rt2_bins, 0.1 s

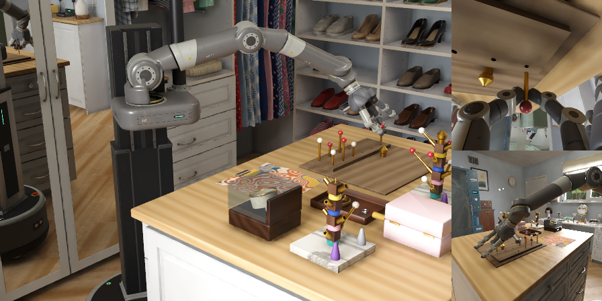R 268 853 83, 49 41 -77, -63 77 1, 3, tips 0 -16 175, 30 109 169, 0 11 178, -30 110 169. Base. Camera 2210 -429 823, -89 30 -34, 33 95 -2

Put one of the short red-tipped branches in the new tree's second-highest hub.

0 128 128 128 128 128 128 255 128 128 128 128 130 127 128 128 128 128 126 129 128 128 128
